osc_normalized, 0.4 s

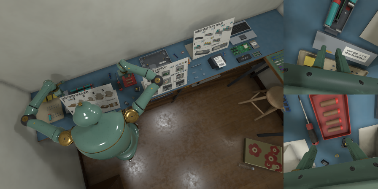R 465 -304 161, 0 0 -100, 0 -100 0, 73. L 552 302 83, 0 0 -100, -99 -16 0, 24. Base. Camera -105 -274 1354, 29 -8 -95, -34 -94 -2

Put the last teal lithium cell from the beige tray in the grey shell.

[0.000, 0.000, 0.000, 0.000, 0.000, 0.000, -0.33, -0.147, 0.272, 0.011, 0.003, 0.001, 0.425, 0.56, 0.000, 0.000, 0.000]
